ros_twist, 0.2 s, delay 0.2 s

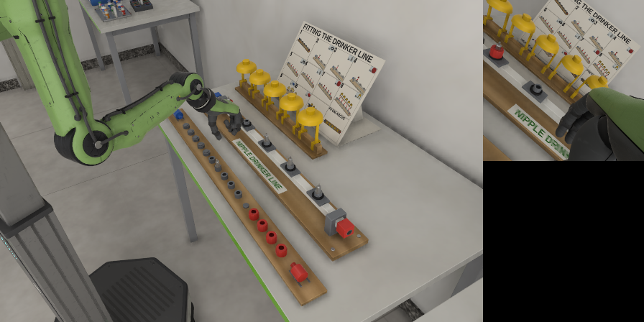R 419 -243 145, 0 0 -100, 97 -24 0, 31, tips 15 24 124, 24 70 125, 6 70 126, -10 40 66. Base. Camera -214 -915 786, 55 54 -63, 66 -75 -7

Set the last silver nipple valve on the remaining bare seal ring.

twist: {linear: {x: -0.016, y: 0.020, z: -0.122}, angular: {x: -0.02, y: -0.01, z: 0.09}}
gripper: {position: 0.031}
thumb: {thumb_x: 0.000, thumb_y: 0.000, thumb_z: 0.000}
index: {index_x: 0.000, index_y: 0.000, index_z: 0.000}
middle: {middle_x: 0.000, middle_y: 0.000, middle_z: 0.000}
ring: {ring_x: 0.000, ring_y: 0.000, ring_z: 0.000}
cmd_vel: {linear: {x: 0.000, y: 0.000}, angular: {z: 0.00}}
